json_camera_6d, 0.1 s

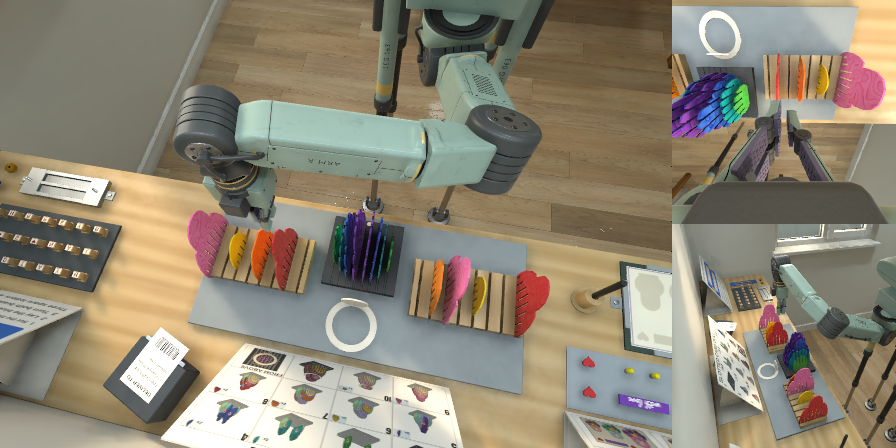R -124 -15 665, 7 38 92, -98 -16 14, 7. Camera 1650, -6 -38 -92
{"arm": {"position": [-0.124, -0.015, 0.665], "rotation": [-0.201, 0.912, -0.357, -0.977, -0.161, 0.139], "gripper": 0.007}}

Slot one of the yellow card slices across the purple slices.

{"arm": {"position": [-0.158, -0.010, 0.678], "rotation": [-0.201, 0.911, -0.359, -0.978, -0.164, 0.131], "gripper": 0.008}}
